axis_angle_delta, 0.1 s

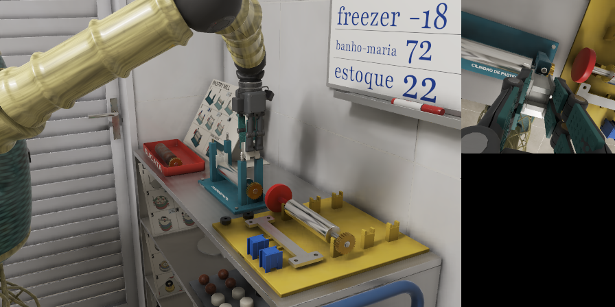R 752 -151 191, 0 -1 -100, -9 -100 1, 28. Base. Camera 88 -1170 546, 48 82 -30, 86 -51 -2

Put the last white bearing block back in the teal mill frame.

position: -0.1 0.0 -0.1; rotation: 0.04 0.02 -1.00 0.5; gripper: 1.8
base: 0.0 0.0 0.0
